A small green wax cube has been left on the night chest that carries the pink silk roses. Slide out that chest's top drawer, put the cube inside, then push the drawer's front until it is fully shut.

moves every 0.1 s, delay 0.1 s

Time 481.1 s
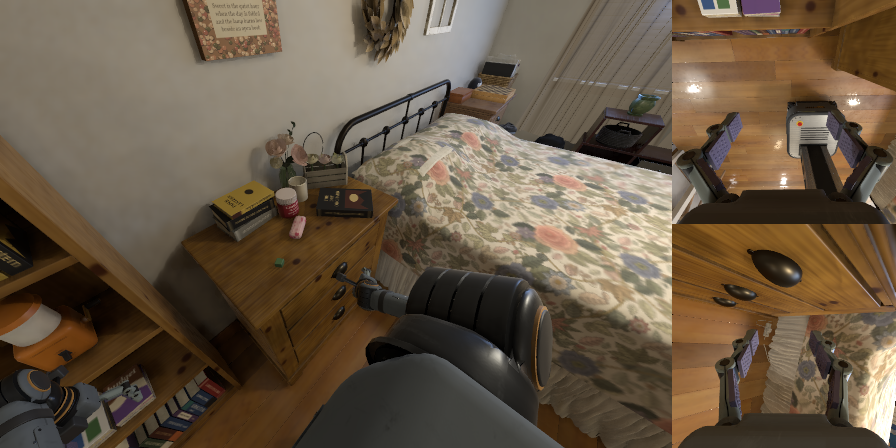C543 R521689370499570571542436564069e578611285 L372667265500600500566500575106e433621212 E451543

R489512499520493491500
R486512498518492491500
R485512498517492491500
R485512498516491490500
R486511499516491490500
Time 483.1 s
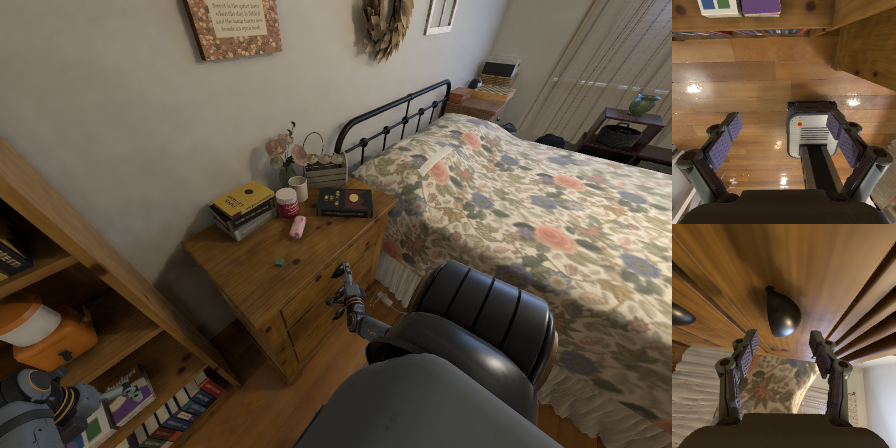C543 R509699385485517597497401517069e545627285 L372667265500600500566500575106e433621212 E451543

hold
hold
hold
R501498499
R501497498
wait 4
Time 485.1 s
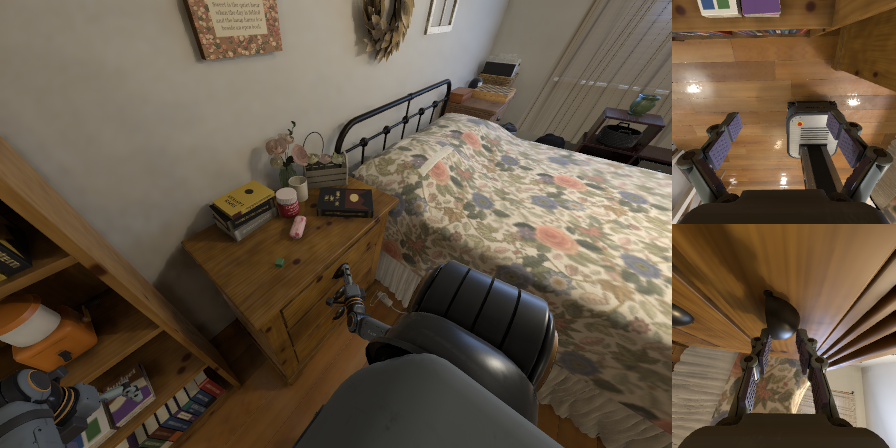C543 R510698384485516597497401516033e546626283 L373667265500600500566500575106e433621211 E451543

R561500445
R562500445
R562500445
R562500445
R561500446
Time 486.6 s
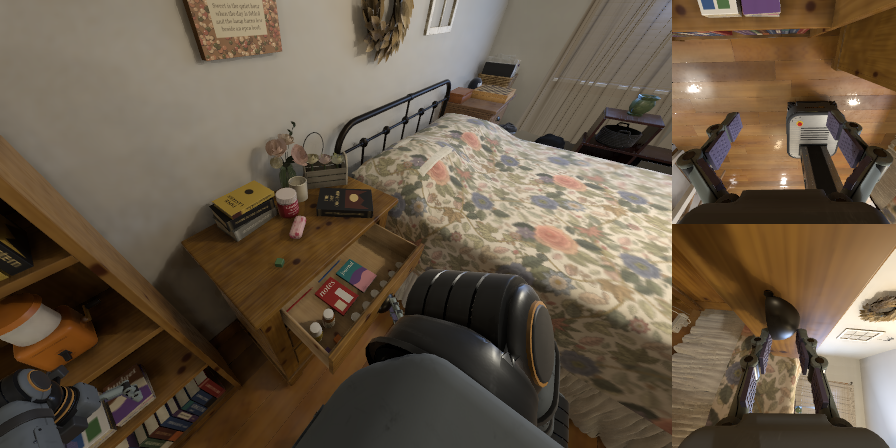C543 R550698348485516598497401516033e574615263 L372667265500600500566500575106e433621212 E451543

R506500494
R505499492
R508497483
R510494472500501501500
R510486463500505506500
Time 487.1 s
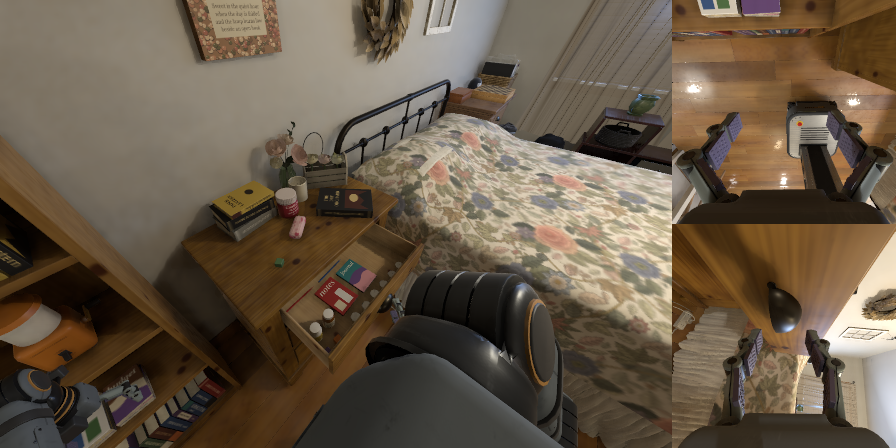C543 R553698345485518597497402518059e575614261 L372667265500600500566500575106e433621212 E451543

R507477459500511511500
R502469461499516515500
R497463466500519517500
R492460475501520517500
R487458484502521517500
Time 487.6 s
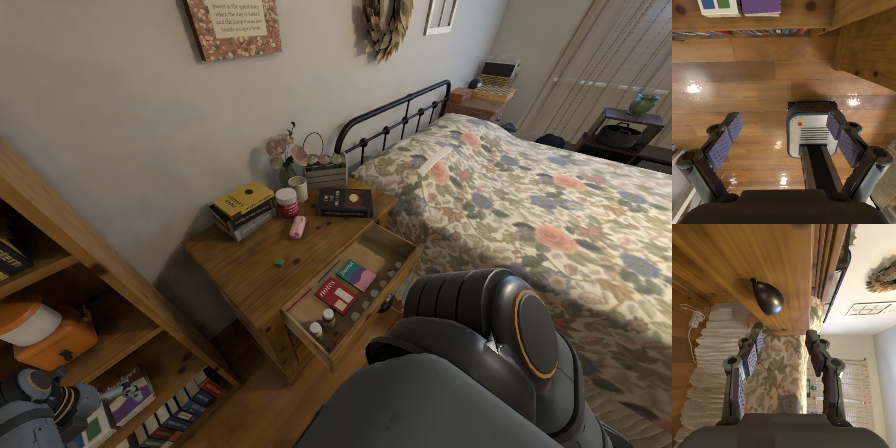C543 R554689331499518598515403518059e579607250 L372667266500600500566500575106e432621212 E451543

R482456494503521517500
R477455502503521517500
R472455509503521517500
R468455514503521517500
R464455519503521518500
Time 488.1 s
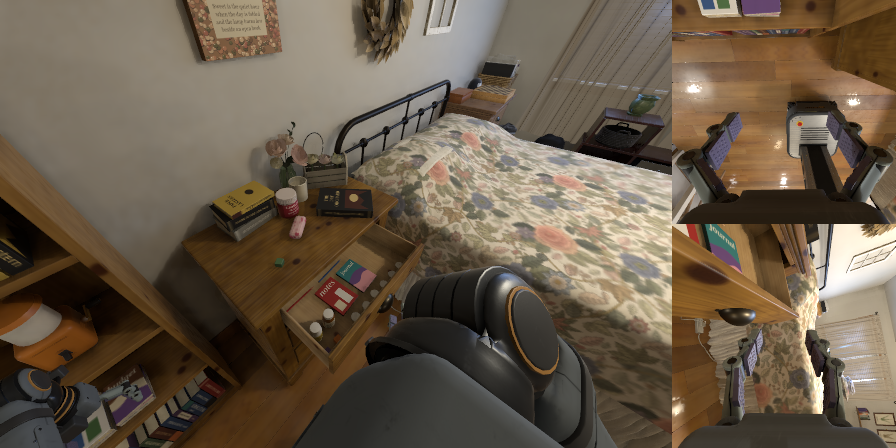C543 R546673330522518596540409508059e577604240 L372667266500600500566500575106e432621213 E451543

R462456522502520518500
R459458525501519519500
R456460527499518520500
R453464528498516522500
R449468529497514523500
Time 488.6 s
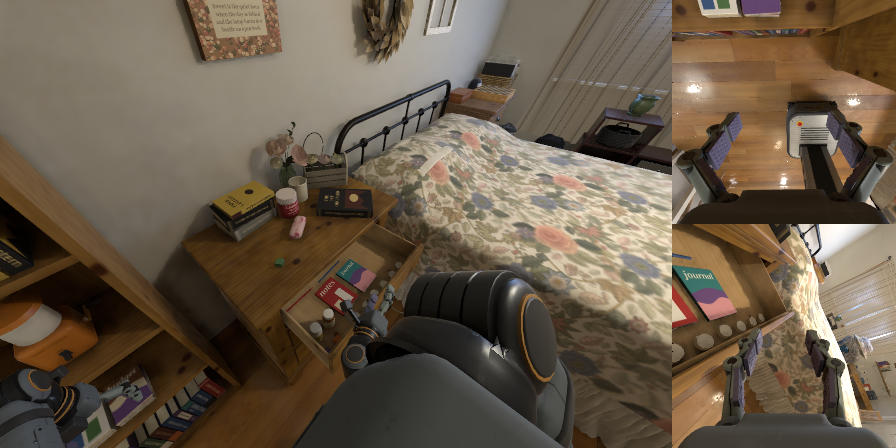C543 R531657339542525588561421493059e565612238 L372667266500600500566500575106e433621212 E451543

R445473529495512523500
R441477529494511523500
R437481528492509524500
R434485527491508524500
R431488525491507525500
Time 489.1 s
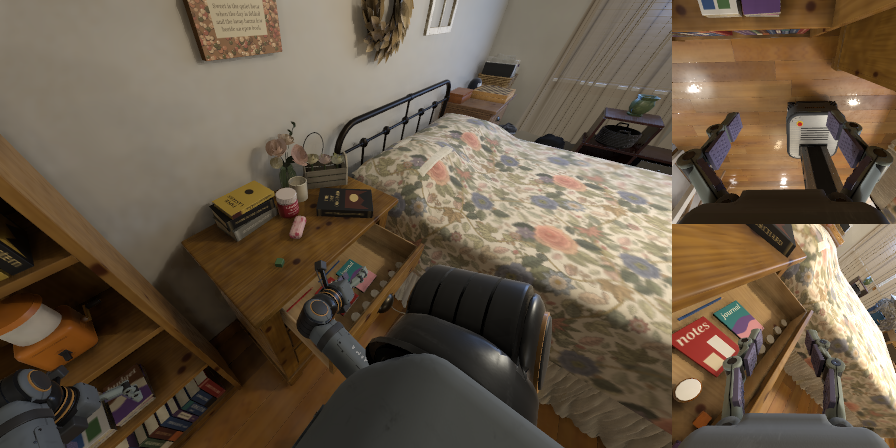C543 R510648350545544578580442486059e545624248 L372667266500600500566500575106e433621212 E451543

R429491524490506525500
R428492521489505525500
R427493518488504525500
R428493514488503524500
R429493511488503524500
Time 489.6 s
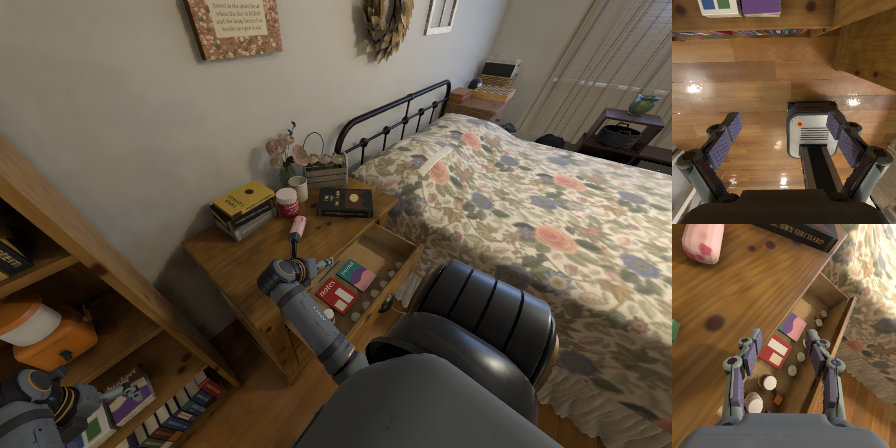C543 R483645359533567567594468485059e523629265 L373667265500600500566500575106e433621212 E451543

R431491507487503524500
R433490504487503524500
R442489501488502521500
R454490499490501517500
R471492498493500511500
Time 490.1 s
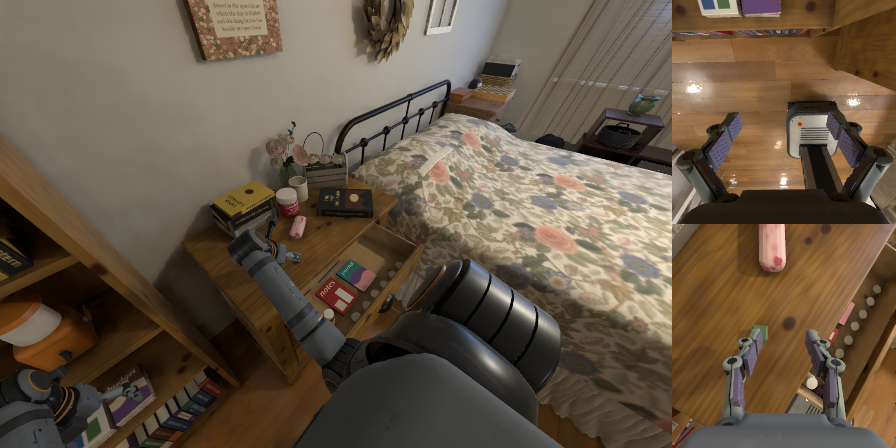C543 R457642361514583554599494484059e506625278 L373667265500600500566500575106e434621212 E451543

hold
hold
hold
hold
R500506501500501500500
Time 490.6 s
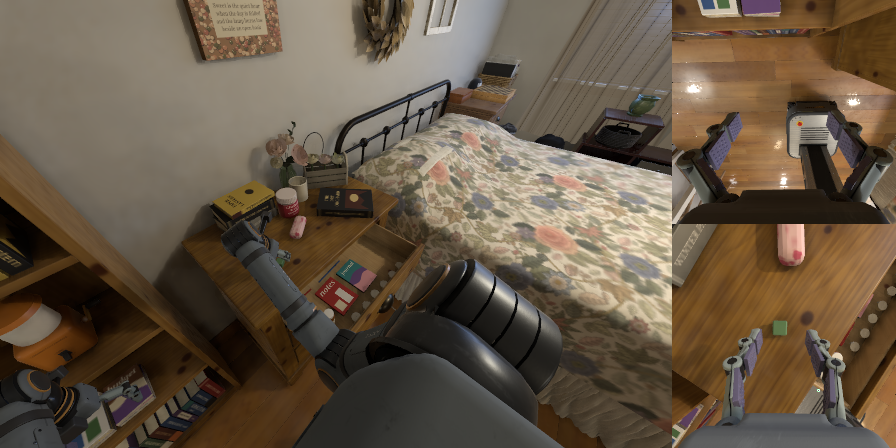C543 R452641361508586550599500485059e503623282 L373667265500600500566500575106e433621212 E451543

R499513502
R497523504500502500500
R496529505500502500500
R497529505500502501500
R499525505
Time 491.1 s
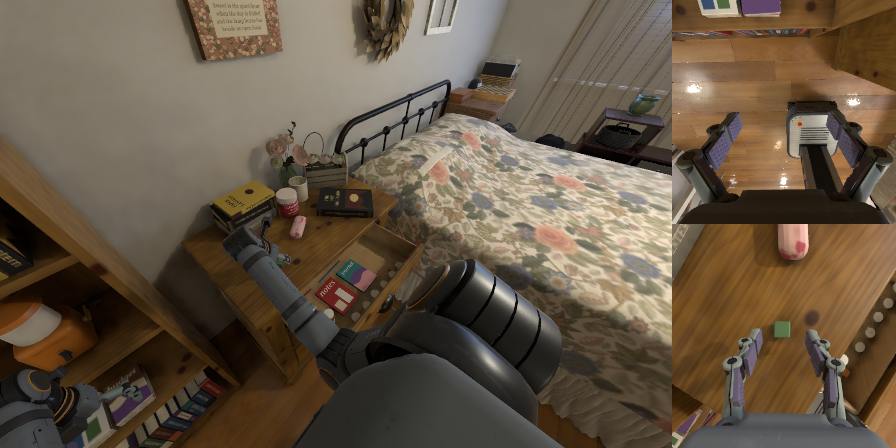C543 R451648362509586549598500482059e503623283 L373667265500600500566500575106e433621212 E451543

R500518504
R501512503
R501506501500500500500
R501503500
hold
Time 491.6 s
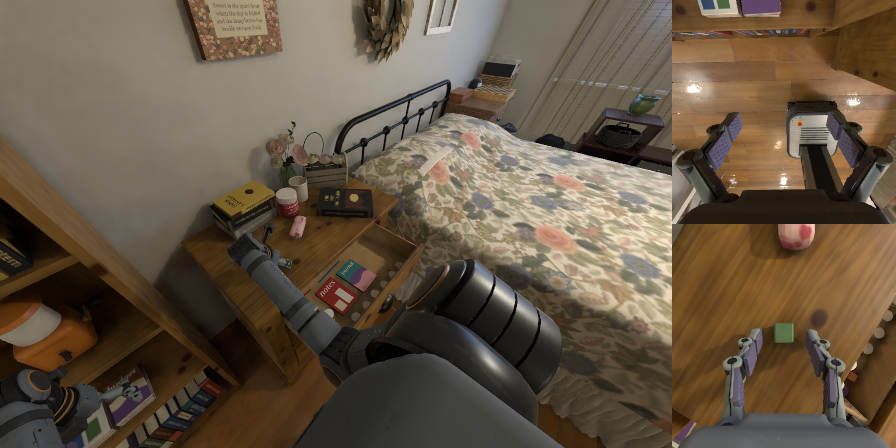C543 R450654364509587549598500482059e505623284 L373667265500600500566500575106e433621212 E451543

hold
hold
R501499499500500500461
hold
hold
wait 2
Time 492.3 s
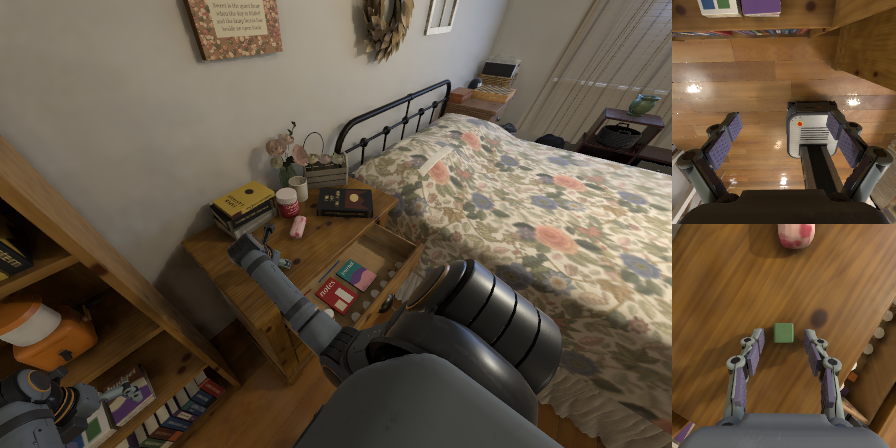C543 R450654364509587549598500482049e505623284 L373667265500600500566500575106e433621212 E451543

hold
hold
hold
R500495500500500500494
R500489500
R505479500501500501500
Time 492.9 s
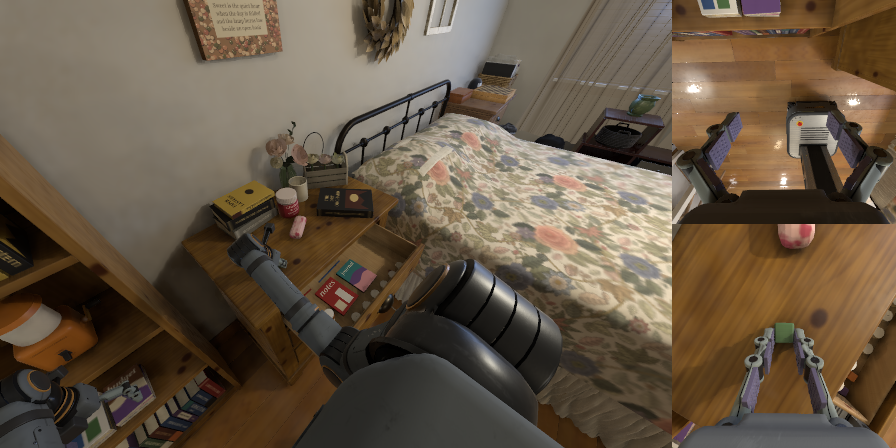C543 R450654364509587549598500482025e505623284 L373667265500600500566500575106e433621212 E451543

R513467501501501502500
R529466504502502501500
R548473507503505500500
R564486509503506497500
R573496510503507496500
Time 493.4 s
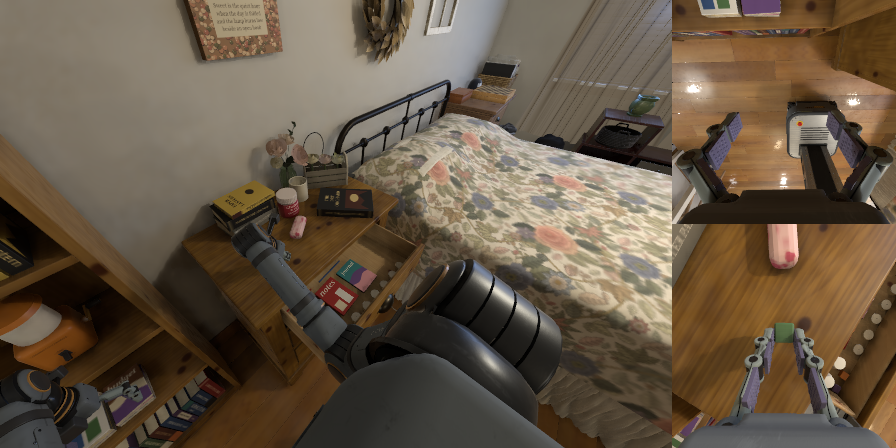C543 R457644365509586551598502480025e509624286 L373667265500600500566500575106e434621212 E451543

R577503509503507494500
R579506509503507492500
R579508508504506491500
R578510509504504490500
R576514511503503489500
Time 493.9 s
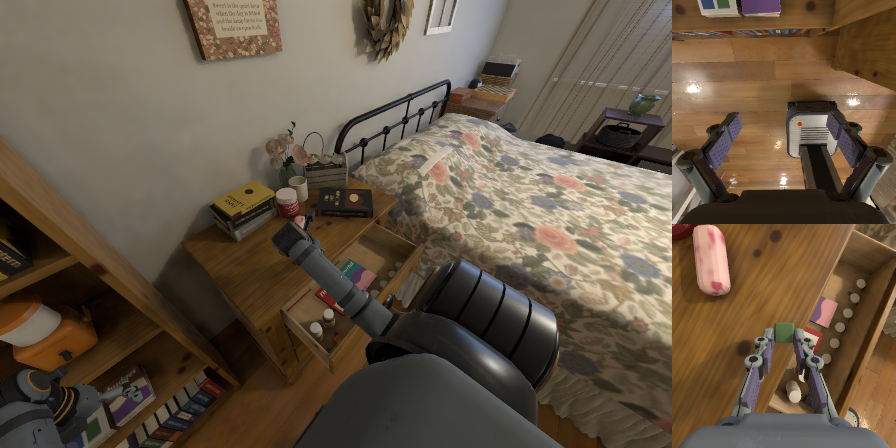C543 R485645368519583553596496472025e535626293 L373667265500600500566500575106e433621212 E451543

R574518513502502489500
R571523517501501490500
R568527522500501492500
R564530527499502495500
R560533532499503497500
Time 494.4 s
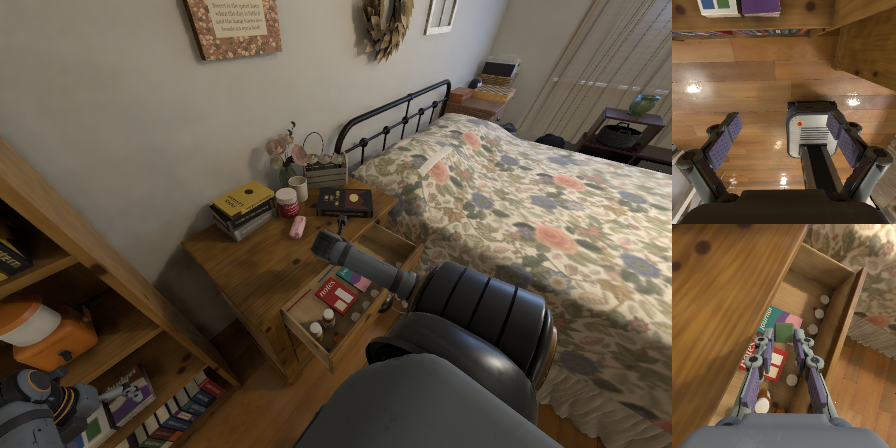C543 R512653374531577555594485469025e565612303 L372667265500600500566500575106e433621212 E451543

R556535535498504500500
R553538538497504503500
R549540539497504507500
R545543540497503510500
R540548538497503514500
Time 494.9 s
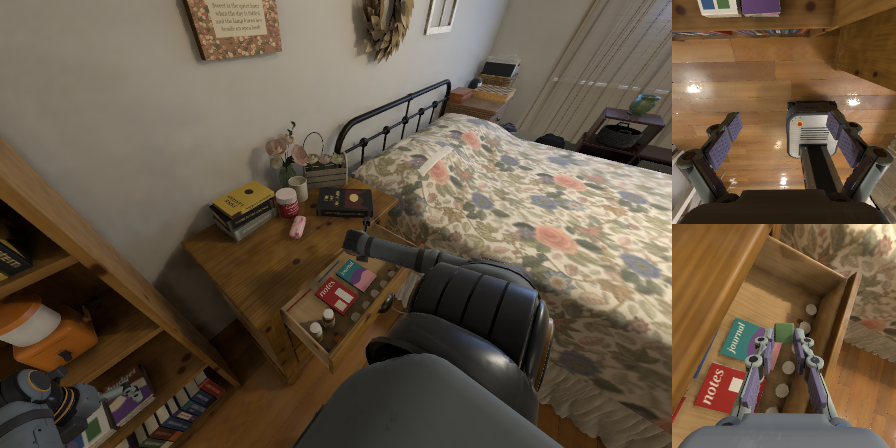C543 R533667388534579551592483465025e576598310 L372667265500600500566500575106e433621212 E451543

R533554535497501517500
R525557529498501516500
R517558521499500511500
R510556515
R504555511
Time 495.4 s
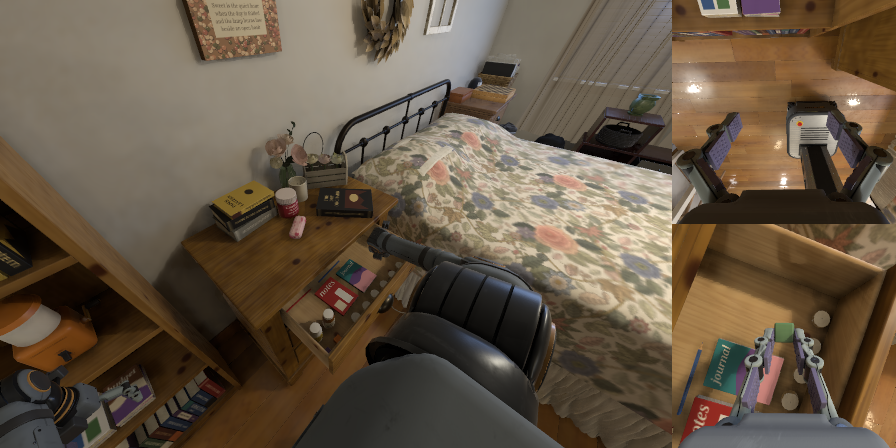C543 R546688401520586546593498463025e571602311 L372667265500600500566500575106e433621212 E451543

R501550507
R498540502
R496528499
R496517497
R496510497500499500500
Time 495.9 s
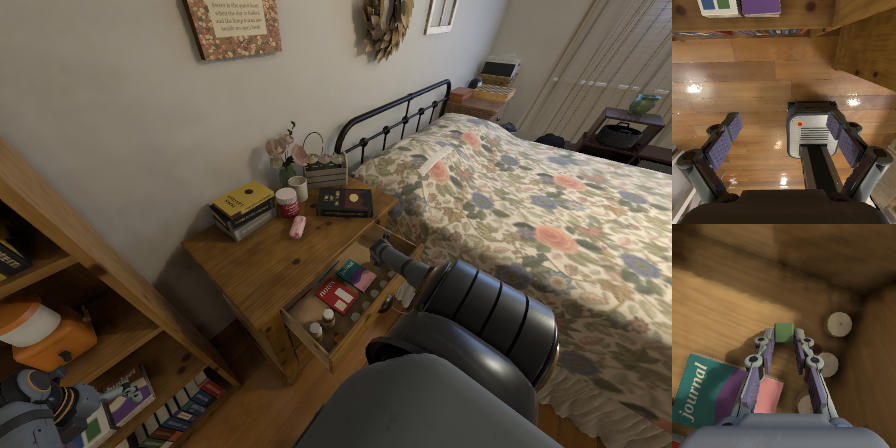C543 R548705405518587547593500463025e555611312 L372667265500600500566500575106e433621211 E451543

R497506497
R499504498
hold
hold
hold
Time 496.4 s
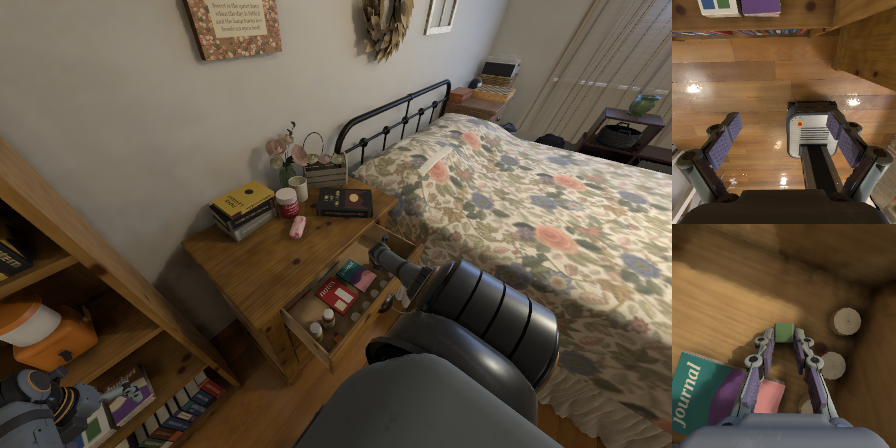C543 R548708405518586547593500464025e551612313 L372667265500600500566500575106e433621212 E451543

hold
R500499499
hold
hold
hold
R500498499
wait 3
R500498499500500500519
hold
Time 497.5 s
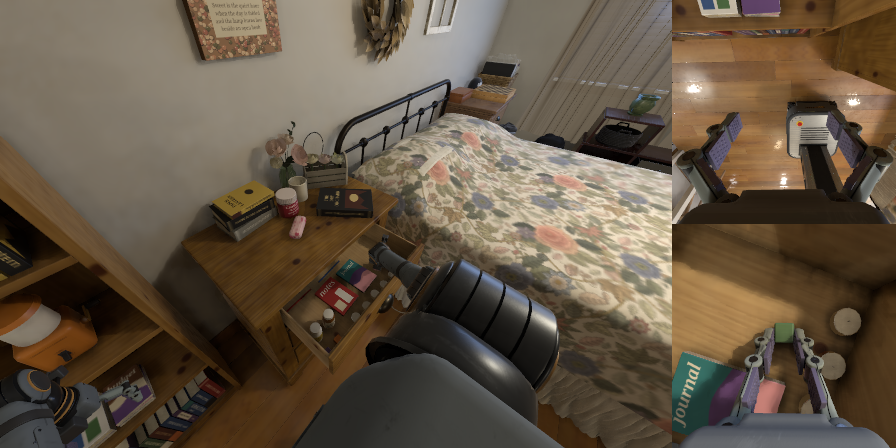C543 R548708405518587547593500464025e552612313 L372667265500600500566500575106e433621212 E451543

hold
hold
hold
hold
hold
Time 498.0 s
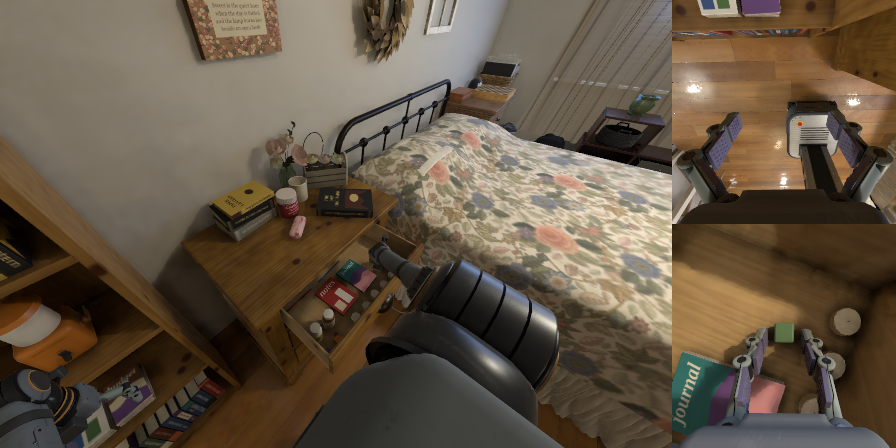C543 R548708405518587546593500464044e552612313 L372667265500600500566500575106e433621212 E451543

R500493498
R498484496
R498469493
R497453490
R496440488
R495434486
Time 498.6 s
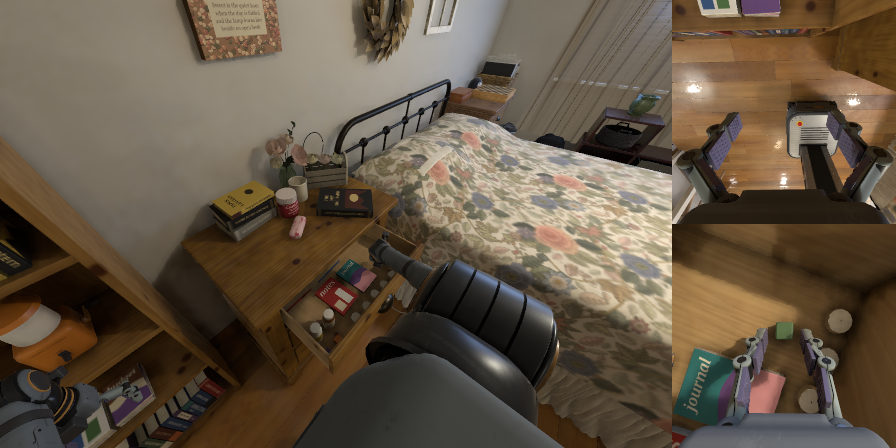C543 R547701403518586547593500463044e560610310 L372667265500600500566500575106e433621212 E451543

R494439484501497496500
R494449482504493489500
R494460478506489484500
R495467473507487480500
R496472465507486479500
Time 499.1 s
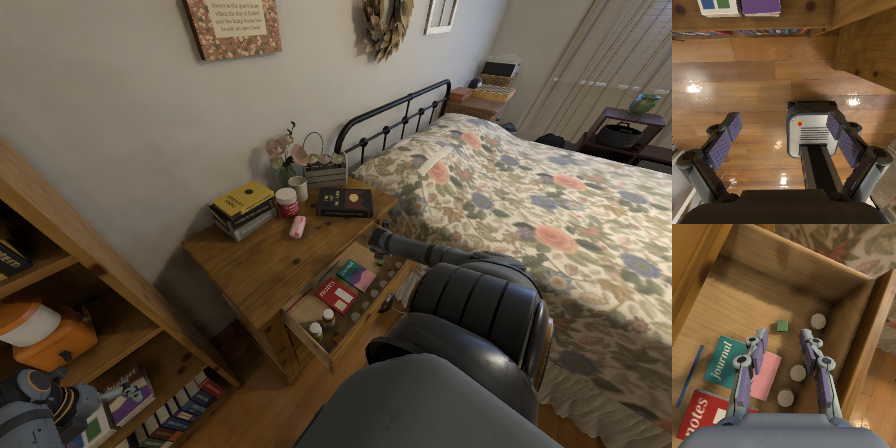C543 R545680398522583551595494468044e577596312 L372667265500600500566500575106e433621212 E451543

R497476457507486479500
R498479448507486479500
R500481439507485479500
R502483432506485481500
R504484428506486482500
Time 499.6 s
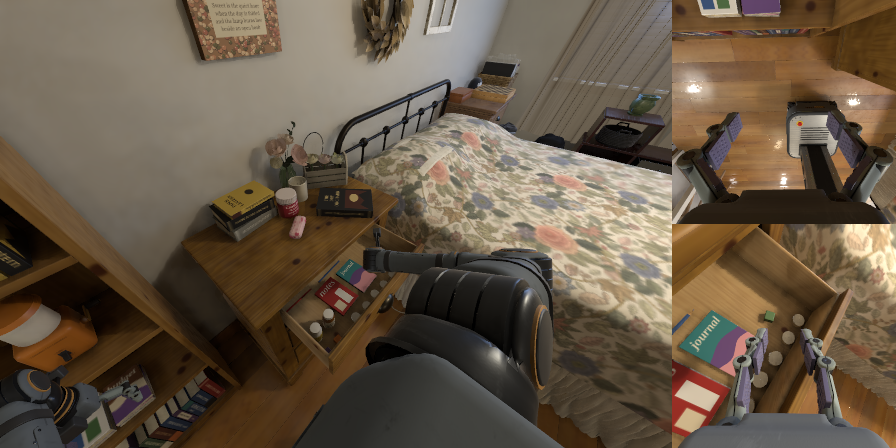C543 R544671382532571563594470485044e584590308 L372667265500600500566500575106e433621212 E451543

R507486426505486484500
R510488425504487486500
R513496426502486487500
R515507428500484488500
R514524436498482489500
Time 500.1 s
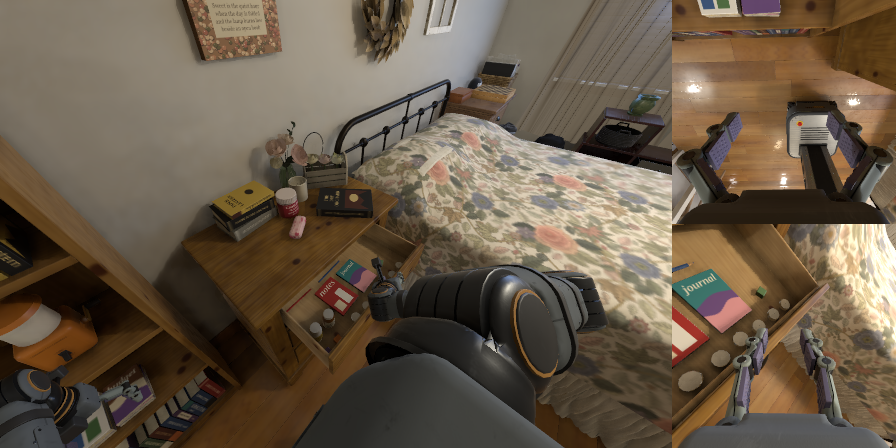C543 R546667355532560573588452501044e593589293 L372667265500600500566500575106e433621212 E451543

R509541446495479490500
R501555455493477492500
R491563461491476494500
R482566465490475495500
R475564469491475496500
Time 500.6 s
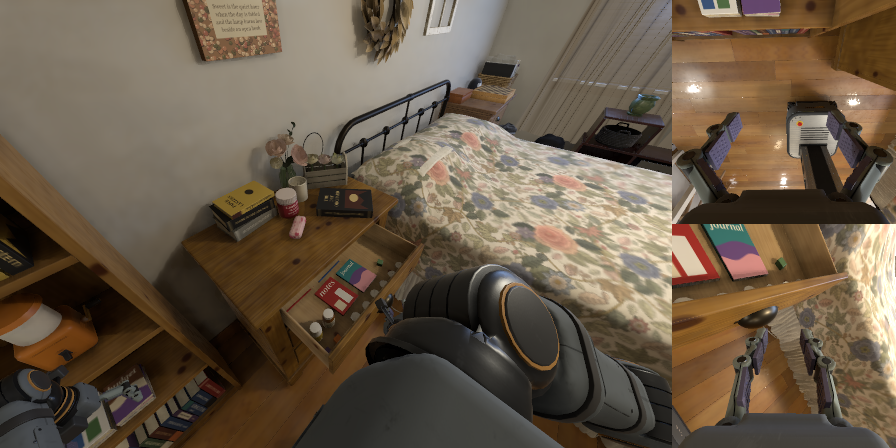C543 R548682336520561577578443525044e592596260 L372667266500600500566500575106e432621212 E451543

R471556475493474495500
R469546483496474494500
R470533493498477493500
R472520503501481492500
R475510511502486494500
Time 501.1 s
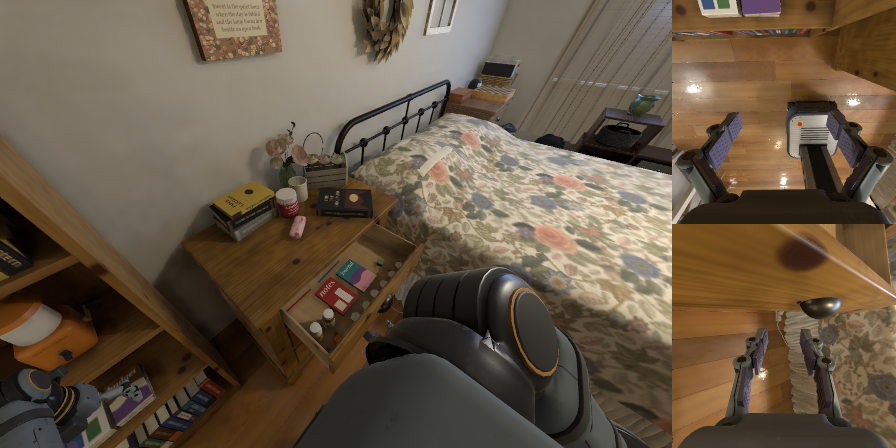C543 R538702327501565576561440552044e581606249 L372667266500600500566500575106e433621212 E451543

R476504516
R471501523
R464500531
R455499539
R445498548
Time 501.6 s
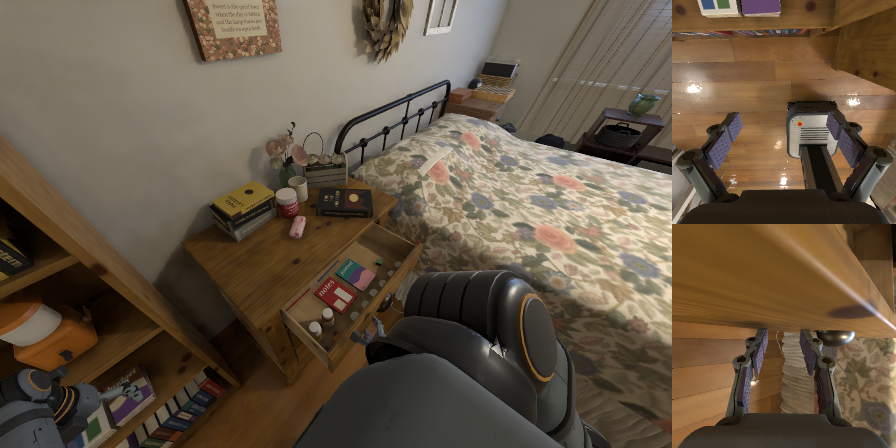C543 R528705333495564577550435557045e575612252 L372667266500600500566500575106e432621213 E451543

R442498551
R440497551
R441497551
R440496550
R444496547
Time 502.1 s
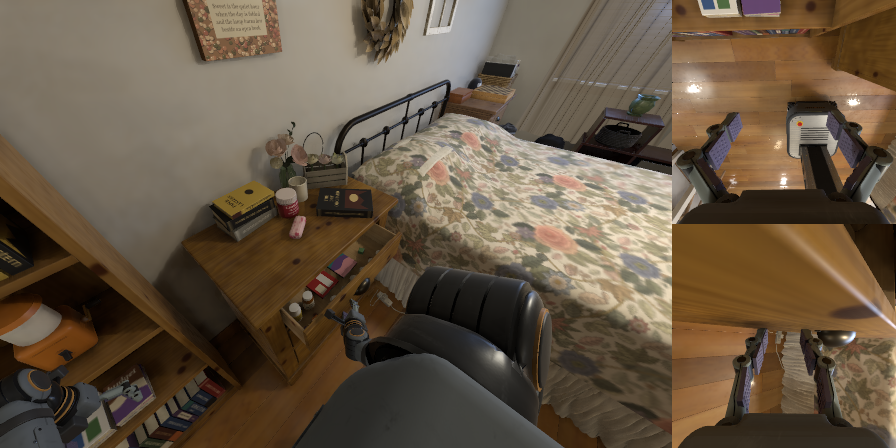C543 R508705351496565576550435557045e560623262 L372667266500600500566500575106e433621212 E451543

R451496541
R462496532
R471496524
R480497516
R485497512
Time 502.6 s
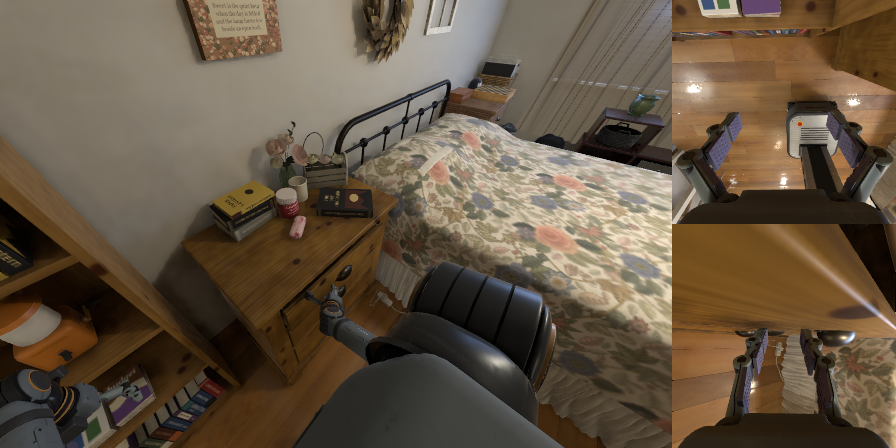C543 R492705366496565576550436558044e545628273 L372667265500600500566500575106e433621212 E451543

R489497508
R492497506
R493497505
R494498504
R494498505
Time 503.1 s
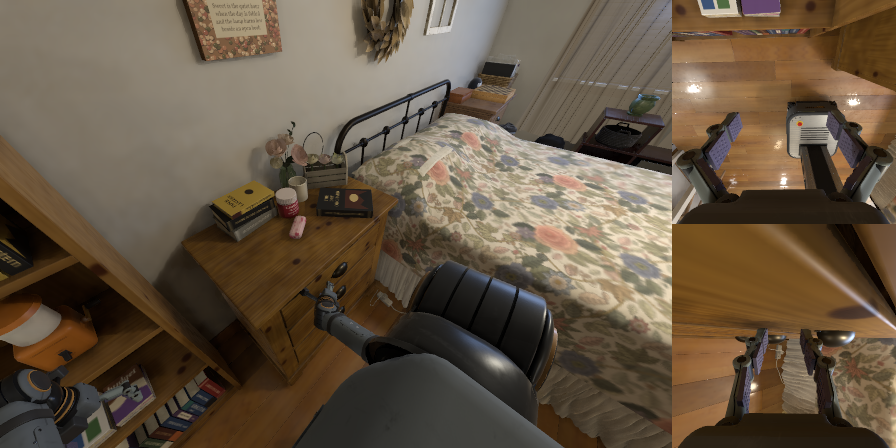C543 R488705369496565576551436558044e541628276 L372667265500600500566500575106e433621212 E451543

hold
hold
hold
R499496497
R504494489
R512491476
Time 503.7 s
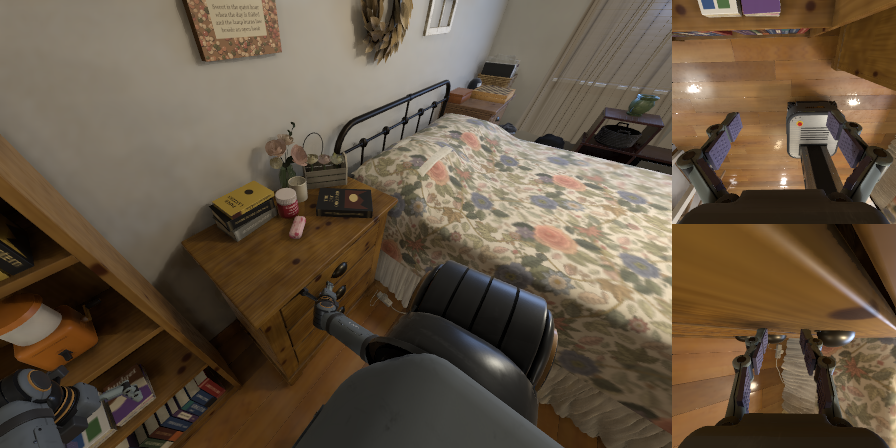C543 R488705369496565576550436557044e540629276 L372667266500600500566500575106e432621213 E451543

R522489462
R529489454
R531489452
R527491458
R522492466
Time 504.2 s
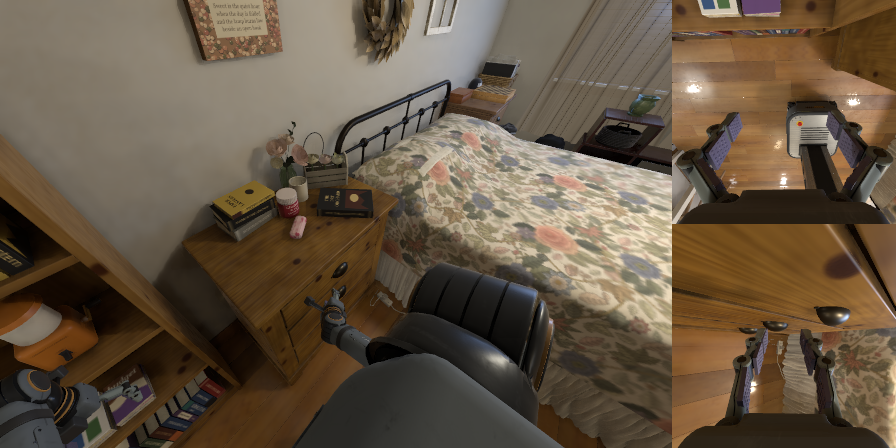C543 R495702357495564576551436558044e551626265 L373667265500600500566500575106e433621212 E451543

R514495478
R509497488
hold
hold
hold
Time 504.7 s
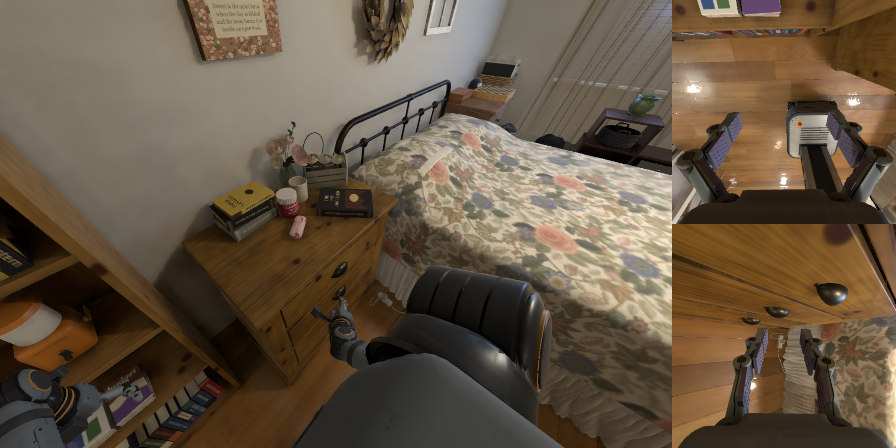C543 R500700348495564576551436558044e556624258 L373667266500600500566500575106e433621212 E451543

hold
hold
hold
hold
R500499499
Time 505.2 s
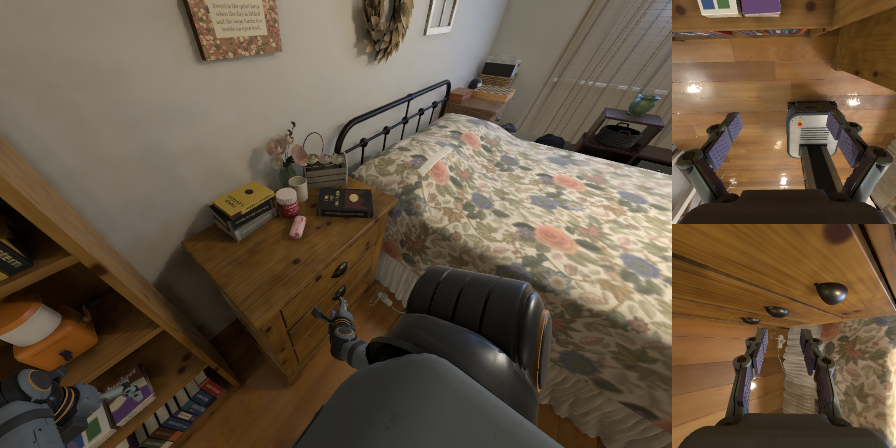C543 R500700348495564577551436557044e557624258 L372667266500600500566500575106e433621212 E451543

hold
hold
hold
hold
hold
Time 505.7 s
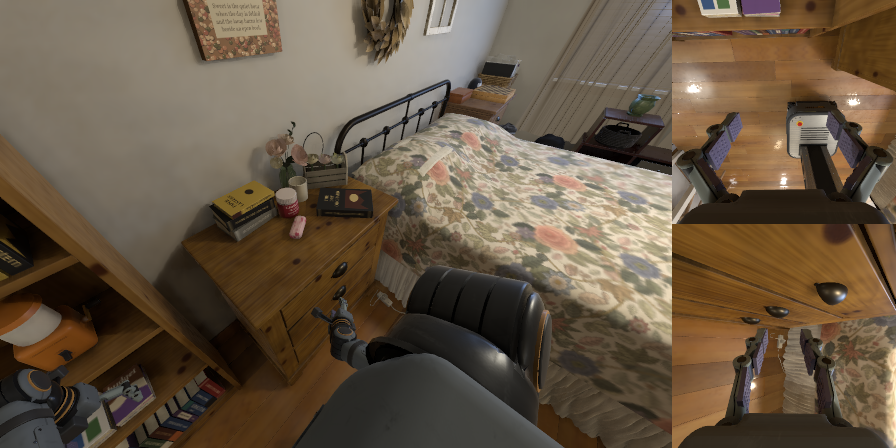C543 R500700348495564576551436557044e557624257 L372667266500600500566500575106e433621212 E451543

done
